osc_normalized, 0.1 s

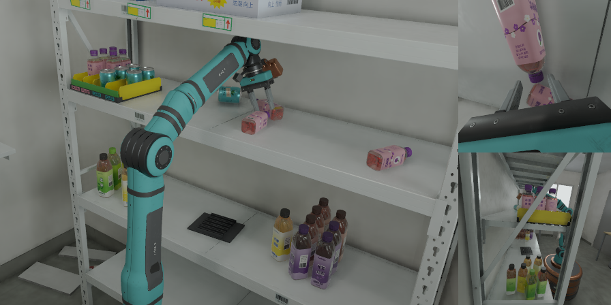R 582 -183 565, -1 -37 -93, 13 92 -37, 52. Base. Camera -874 -625 1043, 85 33 -40, 38 -92 5

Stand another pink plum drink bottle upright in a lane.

[-0.006, -0.007, -0.030, 0.046, 0.033, -0.010, 0.06, 0.000, 0.000, 0.000]
